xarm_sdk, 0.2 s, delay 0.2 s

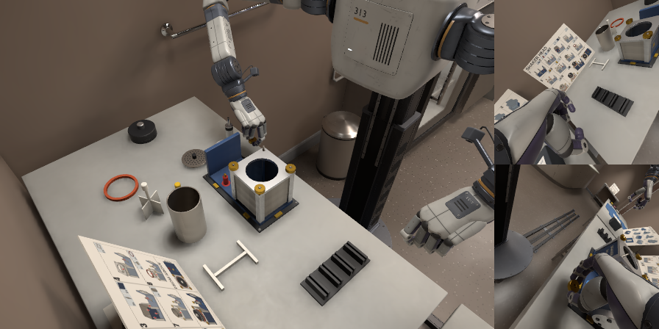R 346 -215 943, 10 0 -99, -4 100 0, 19, tips 15 29 124, 24 64 125, 7 63 125, -10 43 56, -22 42 51. L 433 354 1098, 0 0 -100, -88 48 0, 20, tips 17 -23 106, 17 -72 108, 6 -44 74, -10 -40 66, -22 -39 59. Base. Camera 907 404 1678, -46 -53 -71, -73 68 -3
right.set_servo_cartesian([346.1, -215.3, 942.8, -179.9, 5.9, -177.7])
right.set_gripper_position(169)
right.move_thumb(15.3, 29.1, 124.0)
right.move_index(23.8, 63.6, 125.0)
right.move_middle(6.5, 62.7, 125.4)
right.move_ring(-9.7, 43.0, 55.8)
right.move_little(-22.0, 41.7, 51.0)
left.set_servo_cartesian([433.0, 353.9, 1098.2, 179.8, -0.1, -118.5])
left.set_gripper_position(178)
left.move_thumb(16.7, -22.7, 106.0)
left.move_index(16.6, -71.8, 108.0)
left.move_middle(6.3, -43.9, 73.8)
left.move_ring(-10.0, -40.4, 66.0)
left.move_little(-21.6, -39.3, 59.3)
base.move(0.0, 0.0, 0.0)

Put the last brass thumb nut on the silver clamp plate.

right.set_servo_cartesian([365.2, -183.3, 1023.0, -179.9, 5.9, -177.7])
right.set_gripper_position(37)
right.move_thumb(15.4, 41.0, 121.0)
right.move_index(22.8, 58.6, 124.0)
right.move_middle(5.5, 54.7, 122.4)
right.move_ring(-9.8, 43.2, 55.6)
right.move_little(-21.7, 41.7, 51.0)
left.set_servo_cartesian([432.7, 354.1, 1098.3, 179.9, -0.1, -118.4])
left.set_gripper_position(176)
left.move_thumb(17.0, -22.8, 106.5)
left.move_index(16.5, -72.3, 108.2)
left.move_middle(6.4, -43.1, 73.5)
left.move_ring(-9.5, -40.1, 66.0)
left.move_little(-21.4, -39.4, 59.3)
base.move(0.0, 0.1, 0.0)
